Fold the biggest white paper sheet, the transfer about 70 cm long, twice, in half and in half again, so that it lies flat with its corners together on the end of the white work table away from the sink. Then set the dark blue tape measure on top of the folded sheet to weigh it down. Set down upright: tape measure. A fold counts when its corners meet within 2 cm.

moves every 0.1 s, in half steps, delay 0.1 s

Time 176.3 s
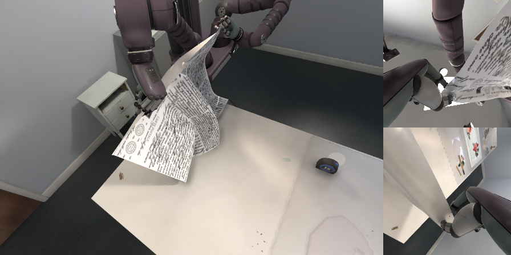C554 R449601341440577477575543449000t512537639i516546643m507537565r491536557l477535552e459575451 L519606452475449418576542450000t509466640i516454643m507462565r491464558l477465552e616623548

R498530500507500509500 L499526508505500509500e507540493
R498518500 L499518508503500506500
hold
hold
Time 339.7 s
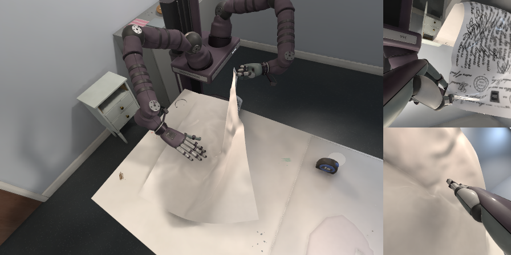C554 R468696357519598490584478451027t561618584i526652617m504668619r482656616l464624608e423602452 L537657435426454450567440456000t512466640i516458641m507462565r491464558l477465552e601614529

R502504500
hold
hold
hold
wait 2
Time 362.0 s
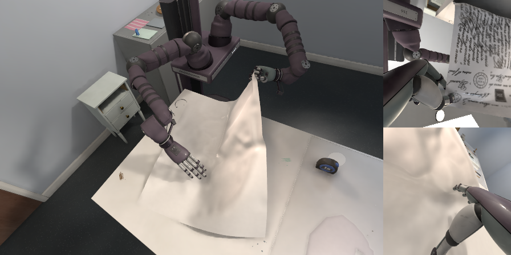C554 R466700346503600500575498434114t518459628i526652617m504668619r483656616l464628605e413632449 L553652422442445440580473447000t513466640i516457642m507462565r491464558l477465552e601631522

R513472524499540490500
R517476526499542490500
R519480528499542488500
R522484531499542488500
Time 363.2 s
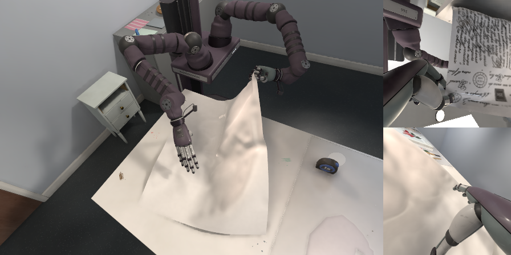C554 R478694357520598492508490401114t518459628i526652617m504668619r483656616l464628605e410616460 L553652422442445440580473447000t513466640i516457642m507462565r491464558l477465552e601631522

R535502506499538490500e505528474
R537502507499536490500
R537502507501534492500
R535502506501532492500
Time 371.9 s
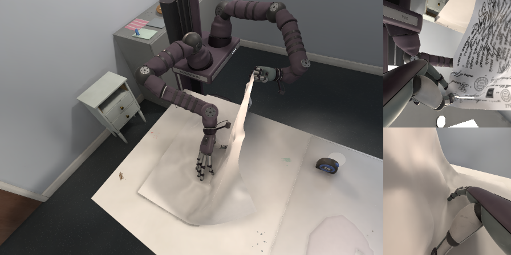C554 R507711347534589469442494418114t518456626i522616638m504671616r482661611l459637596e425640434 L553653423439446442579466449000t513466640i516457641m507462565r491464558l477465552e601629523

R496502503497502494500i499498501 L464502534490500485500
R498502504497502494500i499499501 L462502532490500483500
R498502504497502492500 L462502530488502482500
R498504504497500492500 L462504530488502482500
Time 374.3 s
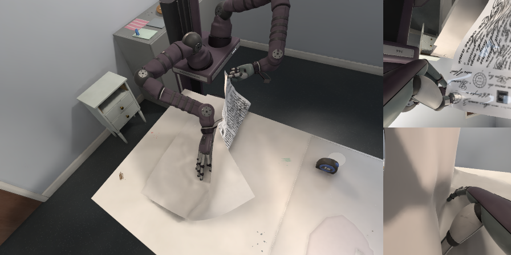C554 R507711347543582463441494419114t518457626i523614640m504670617r482661611l459637596e421647438 L527664441419463455554424465000t514467640i516458641m507462565r491464558l477465552e598607530

hold
hold
hold
hold
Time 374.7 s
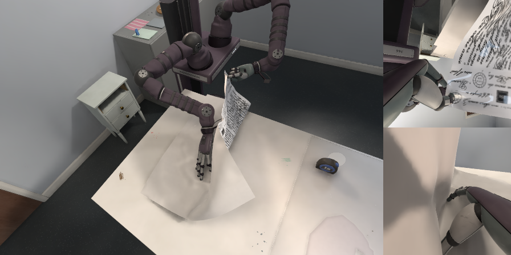C554 R507711347543582463441494419114t518457626i523614640m504670617r482661611l459637596e421647438 L527664441419463455554424465000t514467640i516458641m507462565r491464558l477465552e598607530

hold
R487490506
R476476513
R465460522
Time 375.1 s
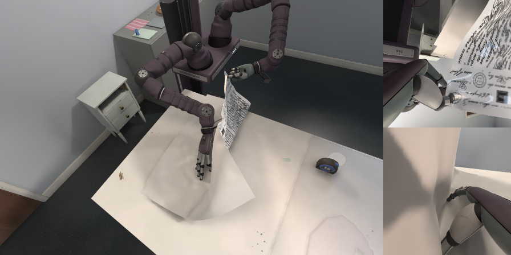C554 R507711347543583463441494419114t518457626i523614640m504670617r482661611l459637596e421646438 L527664441419463456554424465000t514467640i516458641m507462565r491464558l477465552e598607530

R460448527
R452442532e468440544 L495500505498500498500
R445440534 L493504507496500498500
R438440533 L489506509495500495500
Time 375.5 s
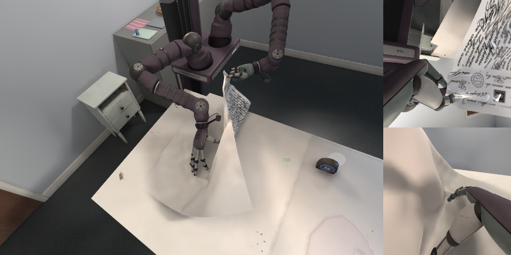C554 R500703351542583464441495419114t518457626i521615639m504671616r482661611l459637596e415639444 L527664441418463456554424465000t513467640i516458641m507462565r491464558l477465552e598607530

R434440532 L489506509495500493500
R426440531 L487508508495500491500
R420438530 L487510508495500491500
R415434532502500502500 L487512510495500491500
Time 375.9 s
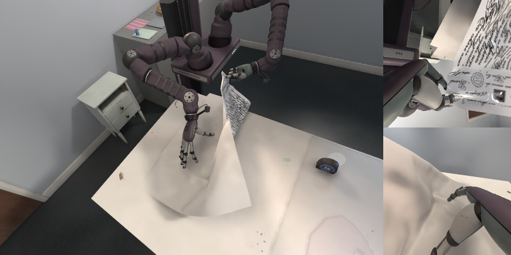C554 R488693357542583464441495420114t518457626i521615639m504671616r482661611l459637596e409628456 L525665442417464457551421467000t513467640i516458641m507462565r491464558l477465552e597606530

R413428534 L487512510495500491500
R411426539505498505500e490414598 L487512510493500491500
R406426541507496505500 L487512510493500491500
R404428543509496507500 L484514512493500489500
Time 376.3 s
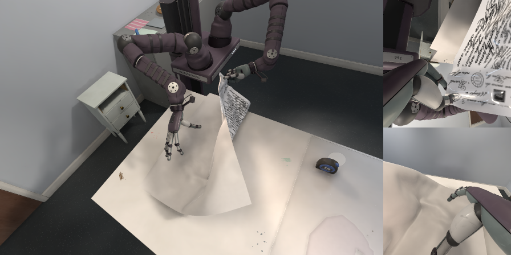C554 R473681362541584465441496419114t518457626i521615639m504671616r482661611l459637596e405617473 L523668443415467458547417470000t513466640i516458641m507462565r491464558l477465552e596605530

R404430543509496507500 L484516512493500489500
R410428541509496509500 L484516512493500489500
R421426539507496509500 L487516510493500489500
R438422533507498507500 L489514509493500489500
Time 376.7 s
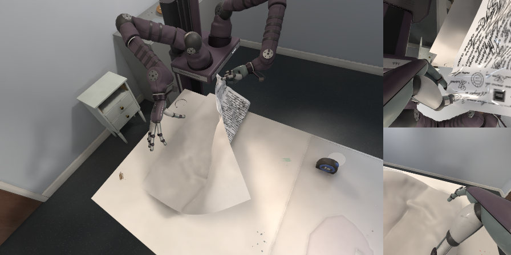C554 R456669370538588471443498418114t518457627i521615639m504671616r482661611l459637595e407601490 L520671445413471460542413473000t513466640i516458641m507462565r491464558l477465552e595603530

R452420526507498505500 L489514511493500489500
R465416522 L489514509493500491500
R473414519 L489516511493500491500
R479412520e503498529 L489516509495500491500
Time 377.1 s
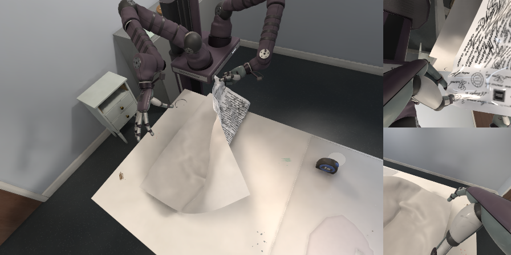C554 R446655375535590475444499417114t518457626i521615639m504671616r482661611l459637595e413591500 L518674447412474461536410477000t513466640i516458641m507462565r491464558l477465552e594602530

R486412518 L489514509495500491500
R492414519 L491512507495500491500
R496418518e499502512 L491512509495500491500
R500424516 L493512507
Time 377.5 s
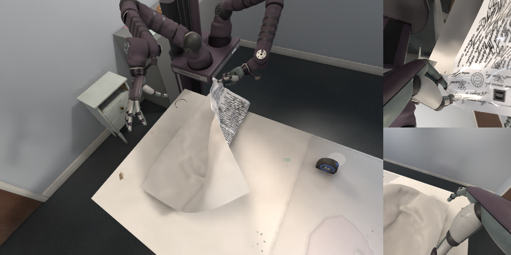C554 R443640377535590475444499417114t518457626i521615639m504671616r482661611l459637595e414591505 L516677448410478462532407480000t513466640i516458641m507462565r491464558l477465552e593602529

R502434514 L493510507497500496500
R503456508
L500502504498500498500
hold
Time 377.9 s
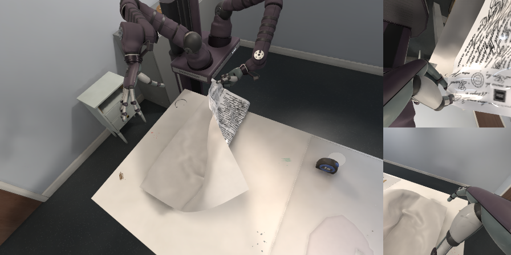C554 R443628380535590475445499417114t518457626i521615639m504671616r482661611l459637595e414590507 L515679449410480462529406482000t513466640i516458641m507462565r491464558l477465552e593601529

hold
hold
hold
hold
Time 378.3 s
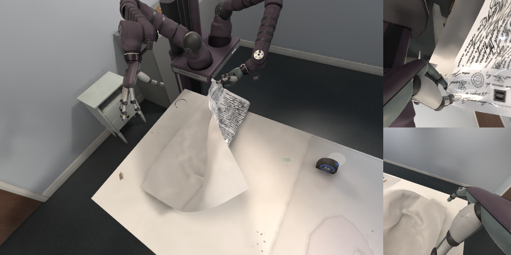C554 R443628380535590476445499417114t518457626i521615639m504671616r482661611l459637595e414590506 L515679449410480462528406482000t513466640i516458641m507462565r491464558l477465552e593601529

L500498502
hold
hold
hold
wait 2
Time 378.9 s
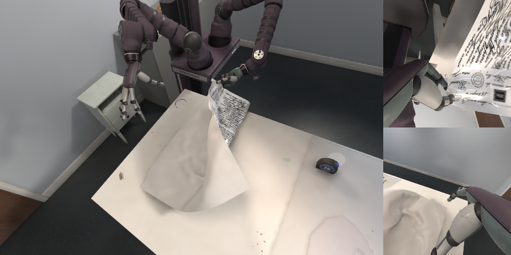C554 R443628380535590476445499417114t518457626i521615639m504671616r482661611l459637595e414590506 L515679449410480462528406482000t513466640i516458641m507462565r491464558l477465552e593601529

hold
Rt527520509i504533482l500499501
Rt564563504i506542473
Rt571606481i505534476l500499501
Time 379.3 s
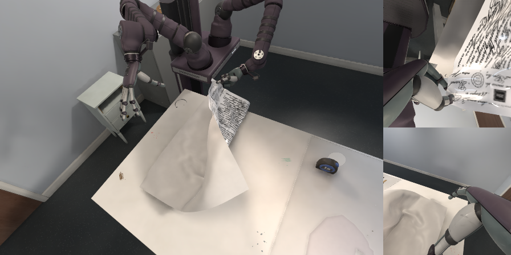C554 R443628380535590476445499417114t534467633i523634631m504671616r482661611l459635597e414590506 L515679449410480462528406482000t513466640i516458641m507462565r491464558l477465552e593601529

Rt530626454l500499501
Rt484600454i501505494l500499501
Ri500503497l499503496
Rt479519492
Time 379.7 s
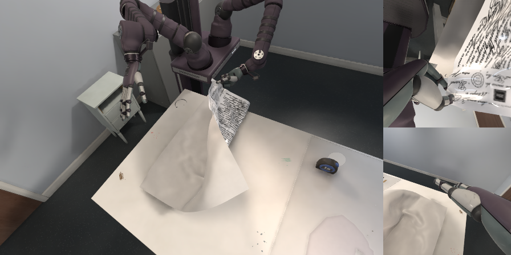C554 R443628380535590476445499417043t579606588i527658611m504671616r482661611l460631602e414590506 L515679449410480462528406482000t513466640i516458641m507462565r491464558l477465552e593601529

Rt488507498
hold
R504496502500500502500t496502499
R520492498501500504500
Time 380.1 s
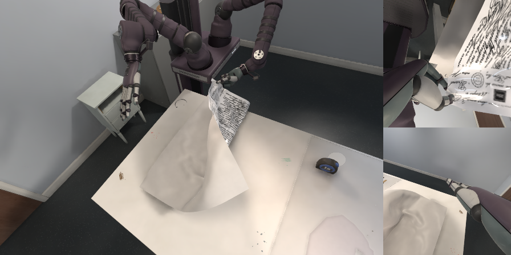C554 R443628380535590476445499417032t561618583i527659610m504671616r482661611l459633600e414590506 L515679449410480462528406482000t513466640i516458641m507462565r491464558l477465552e593601529

R537488492503500508500
R554488488503500510500e526468467
R560488485504500513500
R564490486504502515500
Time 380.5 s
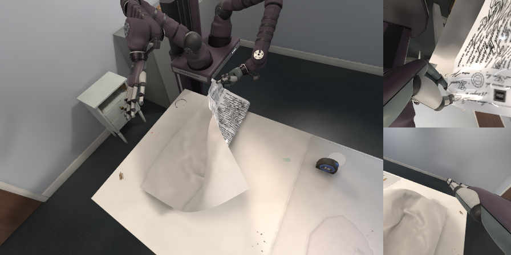C554 R449627378531592477445498417032t562618583i527659610m504671616r482661611l459633600e417586503 L515679449410480462528406482000t513466640i516458641m507462565r491464558l477465552e593601529

R570490484506502515500e542458453
R575490483506500517500
R579488482506500517500
R583490482508500519500
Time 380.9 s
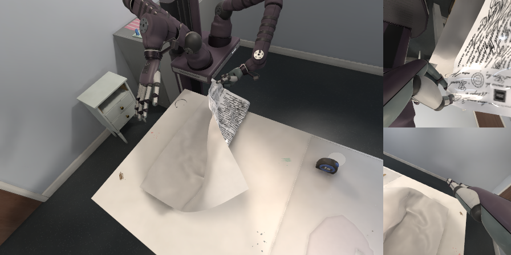C554 R463625374520596481444495417032t562618583i527659610m504671616r482661611l459633600e427577493 L515679448410480462528406482000t513466640i516458641m507462565r491464558l477465552e593601529

R587492482508502519500
R591494483508500519500
R595496483507500521500e580464439
R598496486507500521500
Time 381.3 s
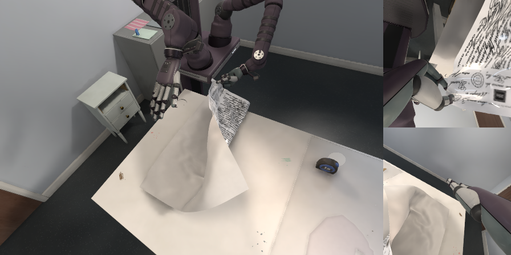C554 R478624371508599486445493417032t562618583i527659610m504671616r482661611l459633600e440569483 L515679448410480462528406482000t513466640i516458641m507462565r491464558l477465552e593601529

R602494486507502521500
R603494484506502519500
R605496485504500517500
R606502487501500510500
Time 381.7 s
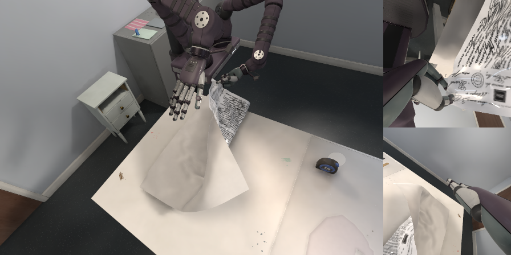C554 R494624368497599490445490417032t562618583i527659610m504671616r482661611l459633600e453565476 L515679448410480462528406482000t513466640i516458641m507462565r491464558l477465552e593601529

R610506489497500506500
R616510490496500503500
R622514493
R624518495496500503500
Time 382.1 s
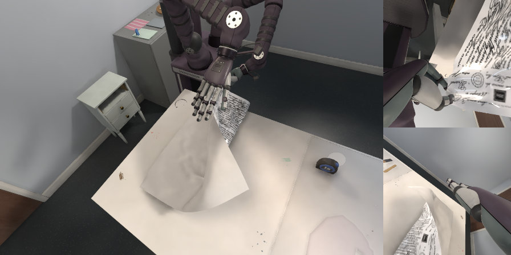C554 R513626366493599489445487417032t562618583i527659610m504671616r482661611l459633600e470563469 L515679448410480462528406482000t513466640i516458641m507462565r491464558l477465552e593601529

R619520497
R611524498494500503500
R599528498
R587532501494500501500
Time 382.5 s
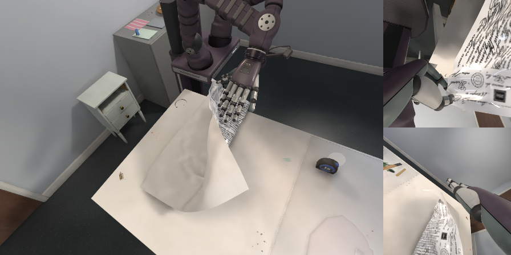C554 R534630364491599487445484418032t562618583i527659610m504671616r482661611l459633600e489564465 L515679448410480462528406482000t513466640i516458641m507462565r491464558l477465552e593601529

R574534501494500501500
R561538499
R548542500494500503500
R540550501
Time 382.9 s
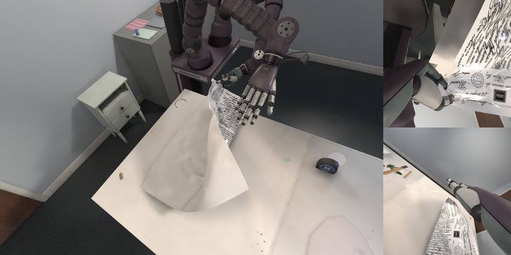C554 R547636363490598484446481418032t562618583i527659610m504671616r482661611l459633600e501567462 L515679448410480462528406482000t513466640i516458641m507462565r491464558l477465552e593601529

R536560502494502503500
R532570502496502503500
R528580501496502503500
R524584501496502503500
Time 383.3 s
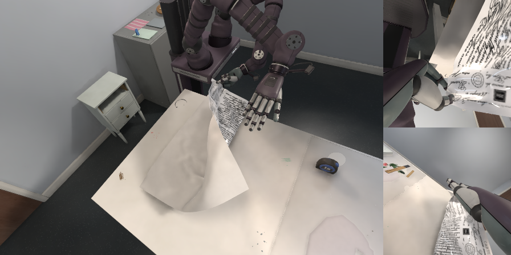C554 R554648363487597481445477420032t562618583i527659610m504671616r482661611l459633600e510570460 L515679448410480462528406482000t513466640i516458641m507462565r491464558l477465552e593601529

R520584502494502503500
R518584502
R514582504496500501500
R510578503496500501500
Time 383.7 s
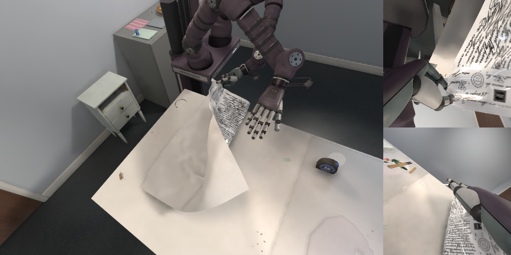C554 R557663363485597478445474421032t562618583i527659610m504671616r482661611l459633600e519575458 L515679448410480462528406482000t513466640i516458641m507462565r491464558l477465552e593601529

R506572503496502501500
R504568502496502501500
R502560502
R502538502
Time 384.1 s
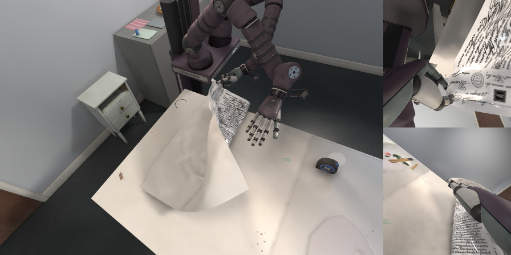C554 R559678362484596476445471422032t562618583i527659610m504671616r482661611l459633600e527581456 L515679448410480462528406482000t513466640i516458641m507462565r491464558l477465552e593601529

hold
hold
hold
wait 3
R501496504
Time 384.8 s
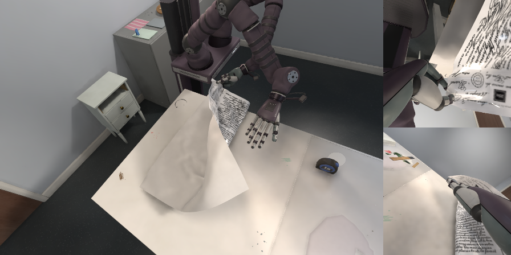C554 R559680362484596476445471422032t562618583i527659610m504671616r482661611l459633600e528582456 L515679448410480462528406482000t513466640i516458641m507462565r491464558l477465552e593601529

hold
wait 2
R491508495498500502500
R484518486496500501500
R475528477496500503500
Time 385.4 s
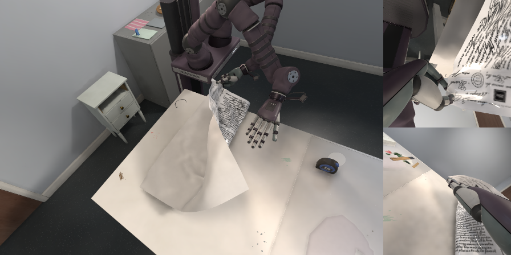C554 R558681362483596476445470422032t562618583i527659610m504671616r482661611l459633600e529583455 L515679449410480462528406482000t513466640i516458641m507462565r491464558l477465552e593601529

R471532474496500503500
R469536470496500503500
R468536468494500503500
R464534463494500503500
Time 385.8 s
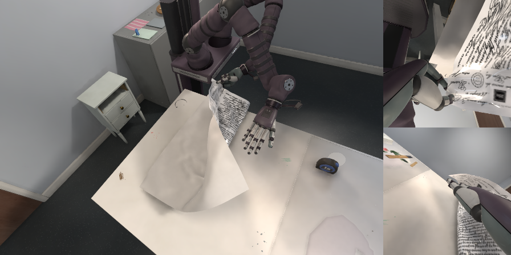C554 R554686357482595474445468423032t562618583i527659610m504671616r482661611l459633600e530586453 L515679448410480462528406482000t513466640i516458641m507462565r491464558l477465552e593601529

R459532461494500503500
R459528457494500503500
R457526452494500503500
R454522446494500503500
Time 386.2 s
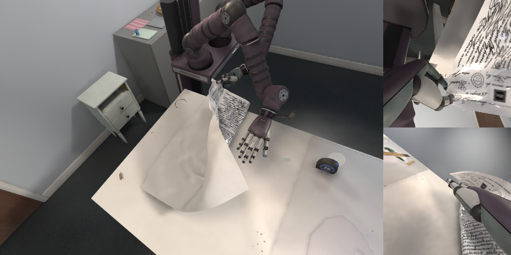C554 R546693348479593470446463424032t562618583i527659610m504671616r482661611l459633600e532592448 L515679448410480462528406482000t513466640i516458641m507462565r491464558l477465552e593601529

R451518442
R448514435
R444512433
R442510428
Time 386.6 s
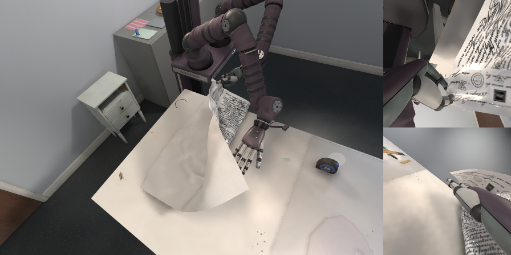C554 R538697337478592468447461425032t562618583i527659610m504671616r482661611l459633600e531598442 L515679448410480462528406482000t513466640i516458641m507462565r491464558l477465552e593601529

R442508428
R446504433
R447500441
R450486451498498500500
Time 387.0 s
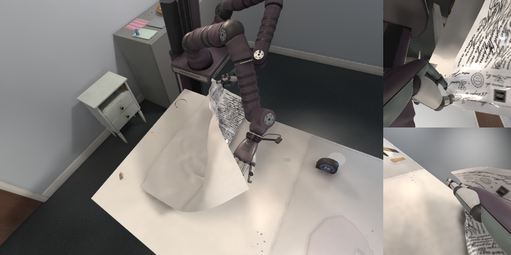C554 R529699325478592468447461425032t562618583i527659610m504671616r482661611l459633600e528603437 L515679448410480462528406482000t513466640i516458641m507462565r491464558l477465552e593601529

R448470461496496501500
R449446470
R448430478496496501500
R452422484496496501500
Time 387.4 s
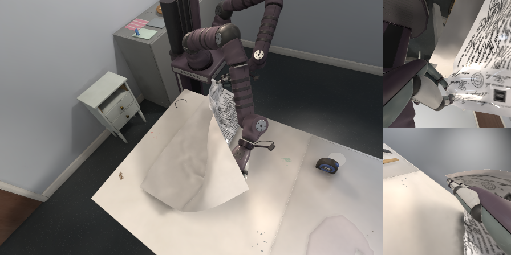C554 R520695317478592467448460424032t562618583i527659610m504671616r482661611l459633600e524603434 L515679448410480462528406482000t513466640i516458641m507462565r491464558l477465552e593601529

R453424488496496501500
R457432493
R454438496498498502500
R454446500
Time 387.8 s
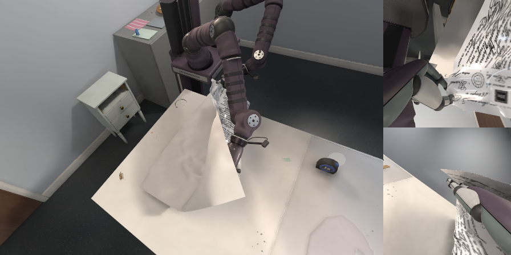C554 R511681314478591464450458424032t562618583i527659610m504671616r482661611l459633600e517594436 L515679448410480462528406482000t513466640i516458641m507462565r491464558l477465552e593601529

R455450503
R459452505
R463456508500498500500
R467460510
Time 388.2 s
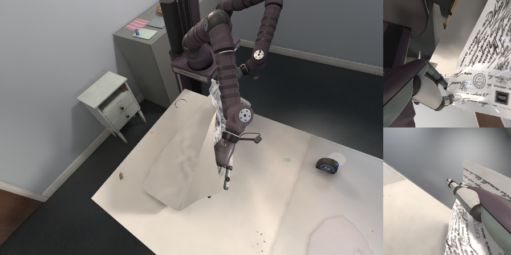C554 R504673314477591464451458424032t562618583i527659610m504671616r482661611l459633600e514590437 L515679448410480462528406482000t513466640i516458641m507462565r491464558l477465552e593601529

R469466510
R477478507
R489488505
hold
